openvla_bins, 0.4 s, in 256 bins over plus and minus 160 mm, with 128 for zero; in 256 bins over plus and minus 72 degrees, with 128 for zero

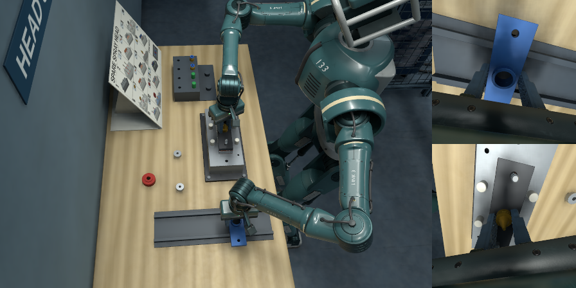R 29 -57 1325, -5 56 83, -87 38 -31, 24. L 64 248 1223, -5 56 83, -99 6 -9, 47. Base. Camera 1179, 5 -56 -83

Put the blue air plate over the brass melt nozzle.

128 128 128 128 131 133 0 128 128 128 128 128 128 88 128 128 128
